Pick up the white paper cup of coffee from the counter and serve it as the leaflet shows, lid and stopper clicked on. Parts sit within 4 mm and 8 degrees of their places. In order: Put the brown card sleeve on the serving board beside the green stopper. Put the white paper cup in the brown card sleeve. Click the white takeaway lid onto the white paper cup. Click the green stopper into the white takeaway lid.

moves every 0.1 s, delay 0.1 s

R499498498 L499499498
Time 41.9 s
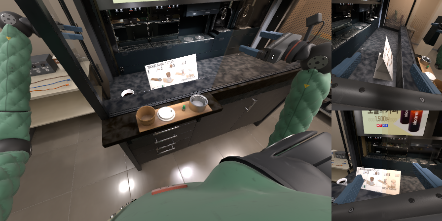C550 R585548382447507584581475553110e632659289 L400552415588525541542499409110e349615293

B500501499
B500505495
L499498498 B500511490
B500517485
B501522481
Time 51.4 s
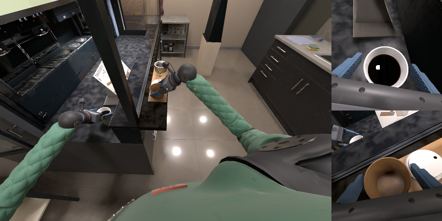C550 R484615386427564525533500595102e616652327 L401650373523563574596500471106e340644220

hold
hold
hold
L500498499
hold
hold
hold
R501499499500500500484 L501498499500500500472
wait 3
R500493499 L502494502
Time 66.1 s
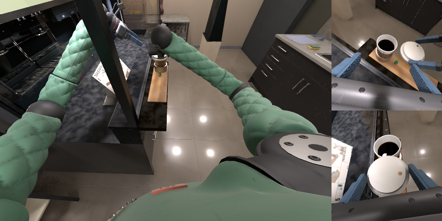C550 R491586428492568573599500510093e602610368 L461571442571564529538500407110e378597324

R499498508500499500500e503490503
R499498518500498500500e510478506
R500498530500496500500e515468507
R500498538501494500500e510474506
R500497542501494500500
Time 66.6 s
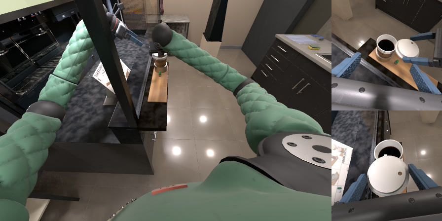C550 R491586435491568572599500513093e607601370 L461571442571564529538500407110e378597324

R499499540501494500500
R499503529501495500500
R499507517
R499509507
R499509500
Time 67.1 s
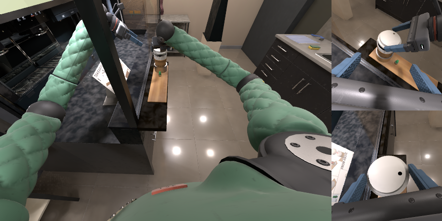C550 R491588453485568572598500521093e608598371 L461571441571564529538500407110e378597324

R500508498
R500506498
R499505499
R499506498
hold
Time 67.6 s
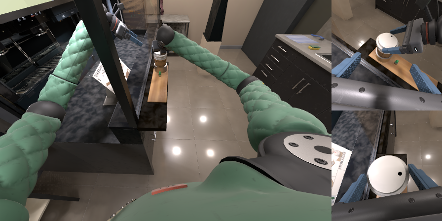C550 R491593454484567572598500521093e609600370 L461571441571564529538500407110e377597324

R499501499
R499497499
R500494499
R500493499
hold
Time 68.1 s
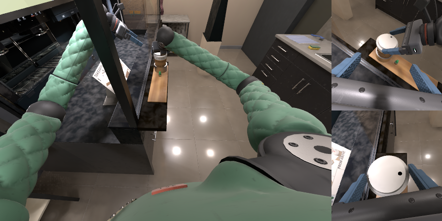C550 R491594454485568572598500521093e609600370 L461571442571564529538500407110e378597324

hold
hold
hold
hold
R499500498
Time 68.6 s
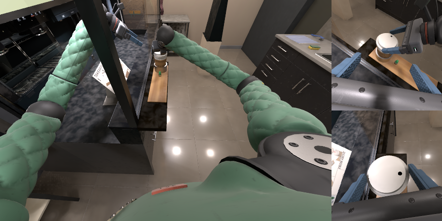C550 R491593454485568572598500521093e609600370 L461571441571564529538500407110e377597324

R499502498500500500517
hold
hold
hold
R500497497
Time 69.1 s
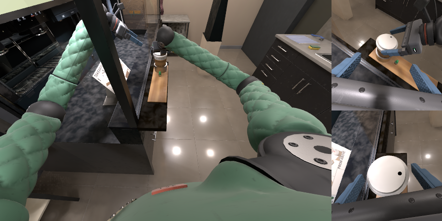C550 R491594454484568572598500521110e609600369 L461571441571564529538500407110e378597324

R501488493
R502479487
R505480472499501500500
R508490458499501500492
R508506451500499500500
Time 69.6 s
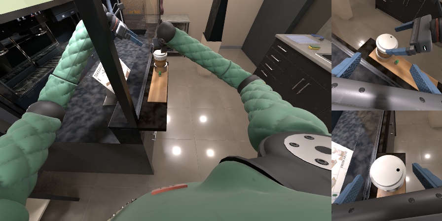C550 R492588448485568572598500521110e610598369 L461571441571564529538500407110e378597324

R506520452501498500460
R501534461502495500460e521516482
R496540471502492501461e518516482
R495533482502493501500e512514486
R495522488502495500500
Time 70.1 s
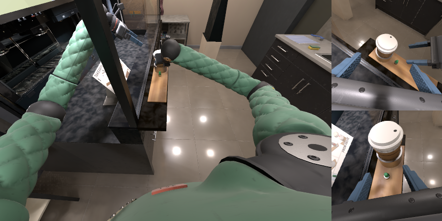C550 R494600427479566572596500528062e621604361 L461571442571564529538500407110e377597325

R497510494
R498502497
R499498498
hold
hold
